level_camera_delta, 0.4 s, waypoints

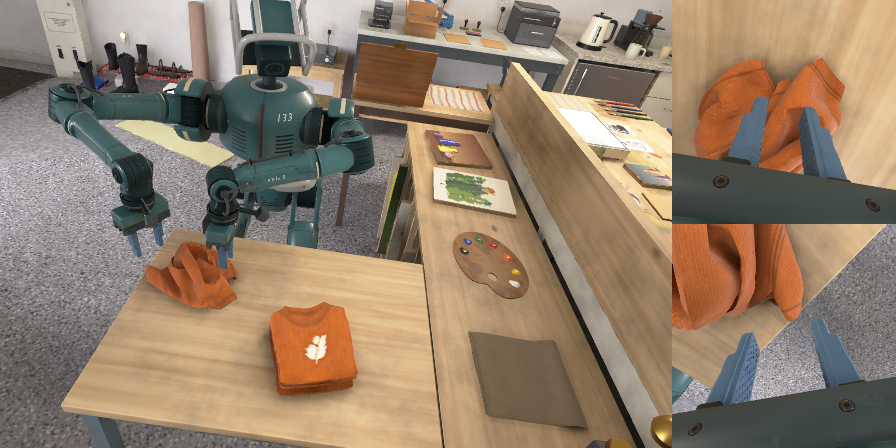R -365 708 766, 0 100 0, -65 1 -76, 45. L -178 707 744, 0 100 -1, -10 -1 -100, 28. Base. Camera 802, 7 61 79, 99 -12 0

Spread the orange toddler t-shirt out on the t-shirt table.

R496573493500497500497 L498571500499503500494 B500500500
